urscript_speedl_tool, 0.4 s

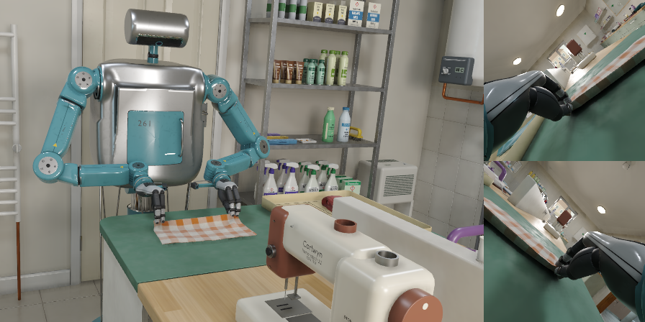R -212 527 1487, 27 80 -54, 36 -60 -71, 0, tips 15 38 125, 22 51 126, 4 50 125. L 9 527 1595, 27 80 -54, -35 61 71, 0, tips 16 -42 122, 20 -56 125, 5 -54 124. Base. Camera 1417, 2 21 98, 100 -7 0

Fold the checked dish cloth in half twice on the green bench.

speedl(in_tool([0.002, -0.012, 0.002, -0.03, 0.00, 0.00]), a=5) # right
rq_move(255) # right
set_thumb([0.000, 0.000, 0.000]) # right
set_index([0.000, 0.000, 0.000]) # right
set_middle([0.000, 0.000, 0.000]) # right
speedl(in_tool([-0.001, 0.010, 0.001, 0.03, 0.00, 0.00]), a=5) # left
rq_move(254) # left
set_thumb([0.000, 0.000, 0.000]) # left
set_index([0.000, 0.000, 0.000]) # left
set_middle([0.000, 0.000, 0.000]) # left
set_base([0.000, 0.000, 0.000])
